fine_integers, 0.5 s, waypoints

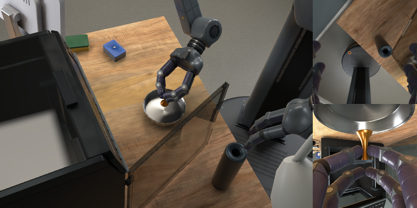R 358 -406 865, 88 -18 -44, 20 98 0, 5, tips 22 -11 176, 22 13 177, -22 9 175, -22 -9 175. L 593 -39 1159, 0 0 -100, 0 -100 0, 151, tips 22 88 176, 22 -88 176, -22 -88 176, -22 88 176. Camera 1107 -204 1907, -55 -17 -82, -39 92 7
35783,-40585,86462,1963,20139,-1279,516,2210,-1135,17617,2211,1301,17686,-2211,931,17523,-2211,-934,17524,59339,-3916,115909,-31414,-7,3,15130,2211,8761,17588,2211,-8770,17584,-2211,-8770,17584,-2211,8770,17584

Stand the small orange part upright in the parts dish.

35595,-40444,86274,1962,20152,-1279,0,2210,-891,17532,2211,919,17483,-2211,917,17511,-2211,-920,17512,59358,-3926,115894,-31415,-7,2,15130,2211,8761,17588,2211,-8770,17584,-2211,-8769,17584,-2211,8770,17584
